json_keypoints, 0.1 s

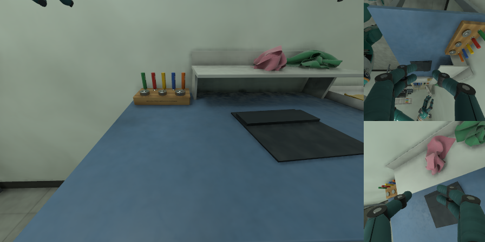R 571 -320 1172, 52 22 -82, -22 -90 -38, 50, tips 0 -34 146, 12 33 147, -12 33 146. L 468 209 1131, 8 -64 -76, 100 5 6, 30, tips 0 24 146, 12 -23 147, -12 -23 147. Base. Head 0 31. Camera 198 0 1055, 85 0 -52, 0 -100 0
{"right": {"points": [507.9, -346.4, 1271.0, 578.6, -288.8, 1185.6, 563.2, -351.5, 1159.1], "thumb": [0.0, -34.1, 145.6], "index": [11.5, 32.9, 146.6], "middle": [-11.5, 32.5, 146.4]}, "left": {"points": [458.8, 285.8, 1223.0, 492.9, 210.0, 1132.9, 443.1, 207.5, 1130.0], "thumb": [0.0, 24.2, 145.7], "index": [11.5, -22.9, 146.7], "middle": [-11.5, -22.8, 146.5]}, "base": [0.0, 0.0, 0.000], "head": [0.000, 0.549]}

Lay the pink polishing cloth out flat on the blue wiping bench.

{"right": {"points": [513.4, -348.4, 1266.5, 583.4, -293.5, 1180.0, 569.4, -350.8, 1155.7], "thumb": [0.0, -30.6, 145.6], "index": [11.5, 30.4, 146.6], "middle": [-11.5, 30.0, 146.4]}, "left": {"points": [458.6, 285.6, 1222.9, 492.8, 209.8, 1132.9, 442.8, 207.3, 1130.0], "thumb": [0.0, 24.3, 145.7], "index": [11.5, -23.0, 146.7], "middle": [-11.5, -22.9, 146.5]}, "base": [-0.1, 0.0, 0.000], "head": [0.000, 0.546]}
